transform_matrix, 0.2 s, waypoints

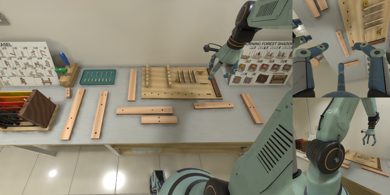R 483 -102 300, 0 0 -100, 69 -72 0, 74, tips 0 -45 146, 39 23 146, -39 22 147. Base. Camera 40 213 742, 54 3 -84, 5 -100 0
matrix: 0.720 0.694 -0.002 0.483 0.694 -0.720 0.002 -0.102 0.000 -0.003 -1.000 0.300; gripper: 0.074; thumb: 0.000 -0.045 0.146; index: 0.039 0.023 0.146; middle: -0.039 0.022 0.147
base: 0.000 0.000 0.000

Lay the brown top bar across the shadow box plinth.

middle: -0.039 0.023 0.146
base: 0.002 -0.026 0.000
